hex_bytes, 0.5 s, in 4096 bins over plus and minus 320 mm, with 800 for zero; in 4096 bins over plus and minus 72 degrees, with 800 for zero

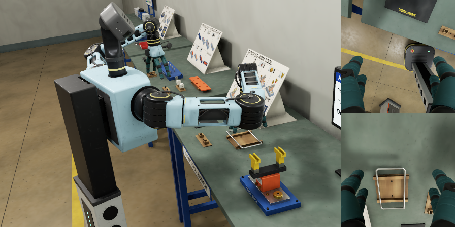R 232 682 1365, -3 100 -1, -97 -3 -24, 112, tips 19 -65 131, 19 64 131, -19 64 131, -19 -64 131. L -122 526 1703, 0 100 0, 52 0 -85, 112, tips 19 66 131, 19 -66 131, -19 -66 131, -19 66 131. Base. Camera 807, -5 40 92, 99 12 0

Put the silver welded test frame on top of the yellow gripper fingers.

7717AE8FA80D80D80F0028008008008008008008008008008008008008007FD801800800800000800800800800800800800800800800800800800800800
